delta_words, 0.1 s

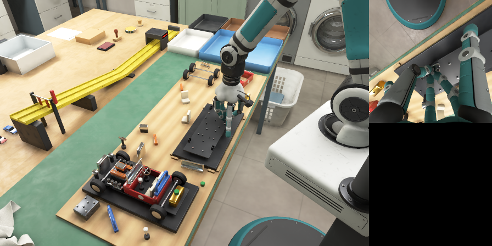R 155 665 815, 0 100 -3, -92 1 39, 3, tips 0 -9 146, 98 -32 141, 6 8 147, -6 7 147, -98 -32 141. Base. Camera 730, 0 65 76, 100 0 0

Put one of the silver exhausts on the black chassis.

R right 0 tipaway 0 open 1t500499500i502500499m500501500r499500500l498500499
